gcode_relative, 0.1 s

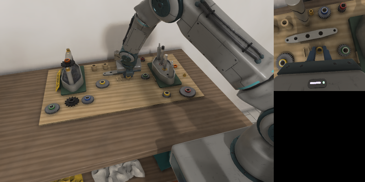R 674 229 30, 49 -6 -87, -12 -99 0, 25. Base. Camera -132 403 613, 74 -20 -64, -27 -96 -1

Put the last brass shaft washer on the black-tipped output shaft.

G91 G1 X0.2 Y-0.9 Z3.8 A0.0 B0.0 C-0.2 S0.0
